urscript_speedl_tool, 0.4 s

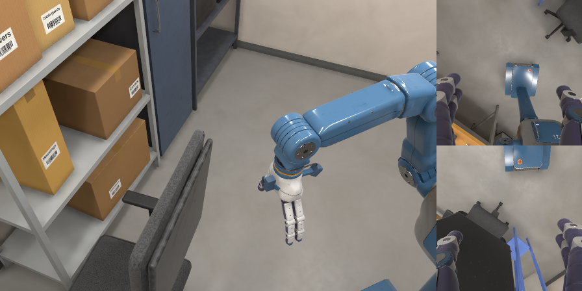R 157 754 512, 0 100 0, 40 0 -92, 126, tips 0 -75 146, 12 74 147, -12 74 147. L 333 612 97, 0 100 0, -40 0 92, 126, tips 0 75 145, 12 -74 147, -12 -74 147. Camera 1188, 2 73 68, 100 -3 0

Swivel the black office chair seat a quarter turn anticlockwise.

speedl(in_tool([0.001, 0.000, -0.093, 0.00, 0.00, 0.00]), a=5) # right
rq_move(0) # right
set_thumb([0.000, 0.000, 0.000]) # right
set_index([0.000, 0.000, 0.000]) # right
set_middle([0.000, 0.000, 0.000]) # right
speedl(in_tool([-0.001, 0.002, -0.094, 0.00, 0.00, 0.00]), a=5) # left
rq_move(0) # left
set_thumb([0.000, 0.000, 0.000]) # left
set_index([0.000, 0.000, 0.000]) # left
set_middle([0.000, 0.000, 0.000]) # left
